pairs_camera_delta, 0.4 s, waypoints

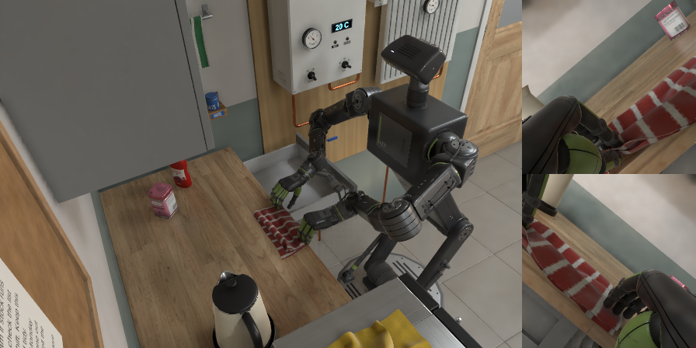R 89 124 1578, -34 89 29, -71 -5 -70, 50, tips 15 14 124, 21 79 125, 4 79 126, -13 80 122, -27 82 109. L 148 215 1420, -43 78 46, 87 22 44, 0, tips 16 -40 125, 24 -52 126, 3 -53 126, -12 -47 122, -28 -49 110. Base. Camera 2002, -9 -78 -62

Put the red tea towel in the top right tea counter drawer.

R: position x=+1 y=+3 z=+2 grip=+1 thumb thumb_x=+0 thumb_y=+0 thumb_z=+0 index index_x=+0 index_y=+0 index_z=+0 middle middle_x=+0 middle_y=+0 middle_z=-1 ring ring_x=+0 ring_y=+0 ring_z=+0 little little_x=+0 little_y=+0 little_z=+0 | L: thumb thumb_x=+3 thumb_y=-32 thumb_z=-15 index index_x=-5 index_y=+16 index_z=-7 middle middle_x=+1 middle_y=+9 middle_z=-5 ring ring_x=+0 ring_y=-1 ring_z=+0 little little_x=+0 little_y=+0 little_z=+0 | base forward=+0 left=+0 turn_left=+0.0
